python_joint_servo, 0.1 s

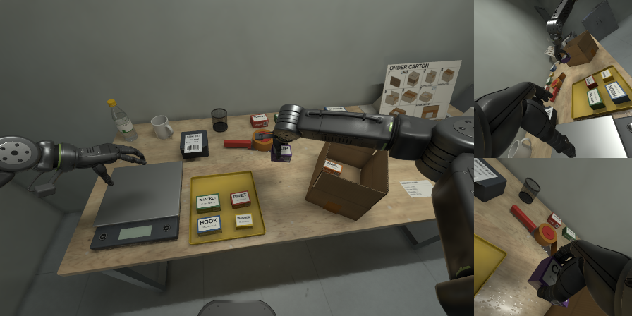R joints 89 36 -102 97 55 -71 72, 577 -139 1067, -11 -9 -99, 99 -7 -10, 44, tips 13 9 105, 18 65 105, 4 65 105, -10 65 102, -23 74 92. L joints -12 80 9 116 113 -48 -44, 439 301 1131, 15 -21 -97, -56 79 -26, 81, tips 12 10 103, 18 -89 104, 3 -90 105, -10 -90 102, -23 -88 86. Torso joints 871. Base. Head 0 49. Camera 132 1 1538, 66 0 -75, 0 -100 0
right.servo_j([1.546, 0.625, -1.778, 1.692, 0.961, -1.238, 1.261])
right.gripper.move(0.044)
right.move_thumb(0.013, 0.009, 0.105)
right.move_index(0.018, 0.065, 0.105)
right.move_middle(0.004, 0.065, 0.105)
right.move_ring(-0.010, 0.065, 0.102)
right.move_little(-0.023, 0.074, 0.092)
left.servo_j([-0.215, 1.404, 0.152, 2.019, 1.974, -0.836, -0.767])
left.gripper.move(0.081)
left.move_thumb(0.012, 0.010, 0.103)
left.move_index(0.018, -0.089, 0.104)
left.move_middle(0.003, -0.090, 0.105)
left.move_ring(-0.010, -0.090, 0.102)
left.move_little(-0.023, -0.088, 0.086)
torso.move(0.871)
base.move(0.000, 0.000, 0.000)
head.move(0.000, 0.849)

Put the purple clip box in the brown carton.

right.servo_j([1.635, 0.737, -1.813, 1.712, 1.030, -1.242, 1.223])
right.gripper.move(0.029)
right.move_thumb(0.014, 0.042, 0.096)
right.move_index(0.017, 0.045, 0.101)
right.move_middle(0.003, 0.055, 0.102)
right.move_ring(-0.010, 0.060, 0.101)
right.move_little(-0.022, 0.074, 0.092)
left.servo_j([-0.214, 1.402, 0.153, 2.020, 1.971, -0.838, -0.764])
left.move_thumb(0.013, 0.010, 0.103)
left.move_index(0.018, -0.089, 0.105)
left.move_middle(0.004, -0.090, 0.105)
left.move_ring(-0.010, -0.090, 0.103)
left.move_little(-0.024, -0.088, 0.086)
head.move(-0.002, 0.849)
